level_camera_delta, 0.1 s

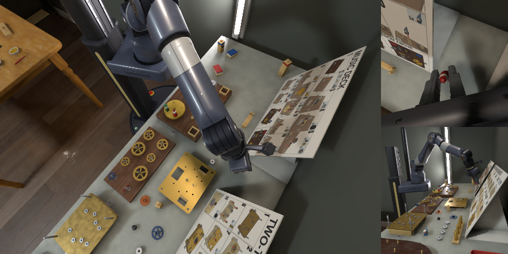R 129 593 161, 41 91 2, 8 -1 -100, 17. Base. Camera 720, -7 90 42, 100 8 0

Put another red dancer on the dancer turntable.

R457501546501500501493 B500500500
